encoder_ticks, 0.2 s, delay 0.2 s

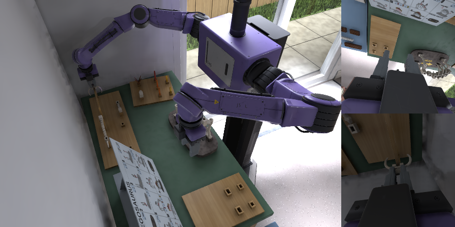R joints 108 33 35 53 -36 -82 -52, 628 -430 923, -2 -17 -98, 99 -12 0, 13. L joints 147 61 49 104 -24 -118 75, 459 320 1151, 0 0 -100, 0 -100 0, 40. Torso joints 773. Base. Camera 707 721 1822, -29 -61 -74, -89 46 -4
3274,2428,2451,2654,1643,1116,1455,13,3723,2742,2611,3235,1777,707,2901,40,773,0,0,2048

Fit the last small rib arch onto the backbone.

3344,2432,2443,2673,1677,1047,1476,0,3723,2743,2611,3236,1777,707,2901,40,773,0,0,2048
